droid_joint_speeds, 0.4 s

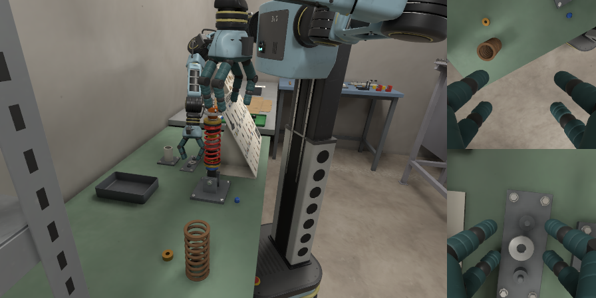R joints 68 44 -123 102 -128 31 -77, 369 -135 44, 12 29 -95, 92 -39 0, 46, tips 19 -31 131, 19 31 132, -19 31 131, -19 -30 131. L joints 99 84 -88 123 -83 98 -111, 377 338 394, 0 -1 -100, -87 -50 0, 63, tips 18 39 131, 19 -40 131, -19 -40 131, -19 40 131. Torso joints 808. Base. Camera 550 828 511, -29 -87 -40, -95 31 3

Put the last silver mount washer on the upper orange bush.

[-0.01, 0.01, 0.01, -0.01, 0.00, -0.02, -0.01, 0.59, 0.000, 0.000, 0.000, 0.000, 0.000, 0.000, 0.000, 0.000, 0.000, 0.000, 0.000, 0.000, 0.00, 0.00, 0.00, 0.00, 0.00, 0.00, 0.00, 0.43, 0.000, 0.000, 0.000, 0.000, 0.000, 0.000, 0.000, 0.000, 0.000, 0.000, 0.000, 0.000, 0.000, 0.000, 0.000, 0.000]
